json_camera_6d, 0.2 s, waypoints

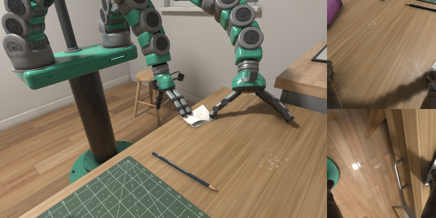R 28 16 713, 23 95 22, 46 9 -88, 126, tips 0 -102 125, 12 102 129, -12 102 128. L 248 35 570, -6 99 -15, -96 -1 28, 126, tips 0 102 126, 12 -102 129, -12 -102 129. Camera 1099, -6 -86 -51
{"right": {"position": [0.028, 0.016, 0.713], "rotation": [0.858, -0.309, 0.411, 0.457, 0.094, -0.884], "gripper": 0.126, "thumb": [0.000, -0.102, 0.125], "index": [0.012, 0.102, 0.129], "middle": [-0.012, 0.102, 0.128]}, "left": {"position": [0.248, 0.035, 0.570], "rotation": [-0.276, -0.164, -0.947, -0.959, -0.011, 0.282], "gripper": 0.126, "thumb": [0.000, 0.102, 0.126], "index": [0.012, -0.102, 0.129], "middle": [-0.012, -0.102, 0.129]}}

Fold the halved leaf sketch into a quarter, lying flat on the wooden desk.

{"right": {"position": [0.034, 0.006, 0.711], "rotation": [0.888, -0.277, 0.368, 0.410, 0.114, -0.905], "gripper": 0.126, "thumb": [0.000, -0.102, 0.125], "index": [0.012, 0.098, 0.130], "middle": [-0.012, 0.099, 0.131]}, "left": {"position": [0.250, 0.040, 0.573], "rotation": [-0.286, -0.164, -0.944, -0.957, 0.001, 0.290], "gripper": 0.126, "thumb": [0.000, 0.102, 0.125], "index": [0.012, -0.102, 0.128], "middle": [-0.012, -0.102, 0.128]}}
